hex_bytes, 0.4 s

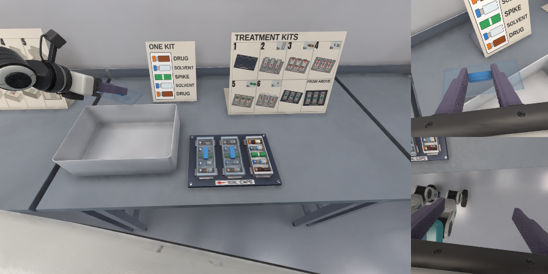R 362 165 84, 0 100 0, 98 0 -17, 128. L -303 332 465, 27 67 70, 93 1 -36, 43. Base. Head 10 52. Camera 487, 0 79 61, 100 0 0

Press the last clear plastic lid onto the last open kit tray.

80080080080080080000068ACA95E75B98039FBC06800800800800800
